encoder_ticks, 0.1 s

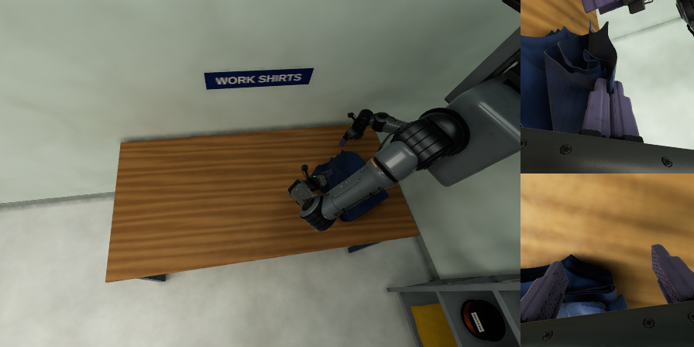R joints -4 4 -19 80 -10 -74 -151, 361 -145 107, 0 0 -100, -1 -100 0, 94. L joints -2 42 -53 74 -33 42 -125, 233 126 176, 14 -96 -24, -48 -28 83, 5. Torso joints 742. Base. Camera -27 792 1271, 35 -28 -89, -50 -86 8
1998,2098,1836,2954,1935,1208,329,94,2031,2529,1440,2894,1676,2522,623,5,742,0,0,2048

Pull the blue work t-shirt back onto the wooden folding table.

1999,2098,1836,2954,1935,1207,329,94,2042,2524,1430,2880,1669,2536,618,0,742,0,0,2048
